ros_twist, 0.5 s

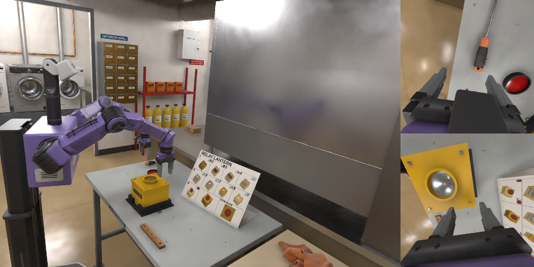R 574 -66 196, 0 0 -100, 93 36 0, 56. L 538 521 92, 0 0 -100, 41 -91 0, 94. Base. Camera 300 -1344 809, 32 90 -28, 95 -31 8

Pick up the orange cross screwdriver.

right_twist: {linear: {x: -0.032, y: 0.004, z: 0.043}, angular: {x: 0.01, y: 0.00, z: 1.78}}
right_gripper: {position: 0.056}
left_twist: {linear: {x: 0.000, y: 0.000, z: 0.000}, angular: {x: 0.00, y: 0.00, z: 0.00}}
left_gripper: {position: 0.094}
cmd_vel: {linear: {x: 0.000, y: 0.000}, angular: {z: 0.000}}
